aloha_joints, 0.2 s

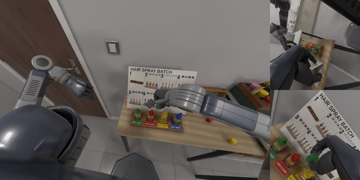R joints 22 85 -78 117 57 -86 58, 400 19 182, 4 -4 -100, 84 55 1, 18, tips 15 30 124, 24 62 126, 5 62 125, -10 43 56, -22 42 51. L joints 101 67 -62 95 119 -114 -110, 301 391 186, 40 -20 -90, 33 94 -6, 19, tips 15 -24 124, 15 -71 126, 7 -44 74, -10 -41 66, -22 -39 60. Torso joints 593. Base. Camera 105 32 593, 62 26 -74, 39 -92 0
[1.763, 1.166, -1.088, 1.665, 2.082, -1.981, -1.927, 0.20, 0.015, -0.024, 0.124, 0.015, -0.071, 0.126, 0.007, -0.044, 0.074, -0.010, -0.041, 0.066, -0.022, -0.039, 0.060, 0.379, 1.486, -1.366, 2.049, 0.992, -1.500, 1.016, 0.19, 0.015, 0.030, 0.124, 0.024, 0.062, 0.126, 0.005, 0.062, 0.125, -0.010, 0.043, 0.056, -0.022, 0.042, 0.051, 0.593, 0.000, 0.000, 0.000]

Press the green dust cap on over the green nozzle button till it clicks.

[1.763, 1.166, -1.088, 1.665, 2.083, -1.981, -1.927, 0.20, 0.015, -0.024, 0.124, 0.015, -0.071, 0.126, 0.007, -0.044, 0.075, -0.010, -0.041, 0.065, -0.021, -0.039, 0.059, 0.198, 1.518, -1.388, 1.999, 0.972, -1.540, 1.142, 0.03, 0.018, 0.051, 0.116, 0.022, 0.050, 0.122, 0.005, 0.052, 0.121, -0.010, 0.043, 0.056, -0.022, 0.042, 0.051, 0.593, 0.000, 0.000, 0.000]
